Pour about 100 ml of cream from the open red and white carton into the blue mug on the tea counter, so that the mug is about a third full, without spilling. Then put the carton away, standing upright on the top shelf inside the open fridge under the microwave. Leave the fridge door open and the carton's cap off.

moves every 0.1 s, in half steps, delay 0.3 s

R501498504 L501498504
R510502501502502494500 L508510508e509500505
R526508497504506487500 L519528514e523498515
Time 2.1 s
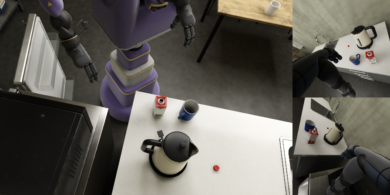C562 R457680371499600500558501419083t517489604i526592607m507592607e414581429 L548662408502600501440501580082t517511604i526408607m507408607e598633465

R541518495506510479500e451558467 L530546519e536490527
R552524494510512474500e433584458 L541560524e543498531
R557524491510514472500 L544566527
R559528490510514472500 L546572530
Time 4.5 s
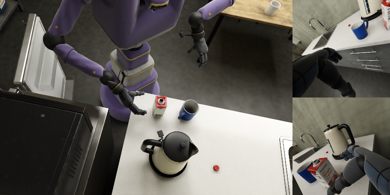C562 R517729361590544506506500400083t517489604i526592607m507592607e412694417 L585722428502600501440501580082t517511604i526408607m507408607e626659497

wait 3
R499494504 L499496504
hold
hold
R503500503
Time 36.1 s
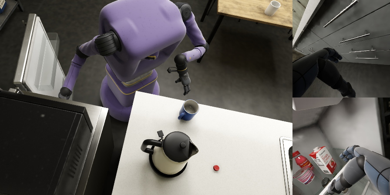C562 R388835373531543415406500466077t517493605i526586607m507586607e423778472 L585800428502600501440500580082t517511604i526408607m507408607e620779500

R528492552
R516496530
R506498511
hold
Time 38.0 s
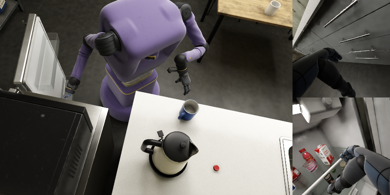C562 R398833391531543415406500466077t517493605i526586607m507586607e432772489 L585800428502600501440500580082t517511604i526408607m507408607e620779500

done
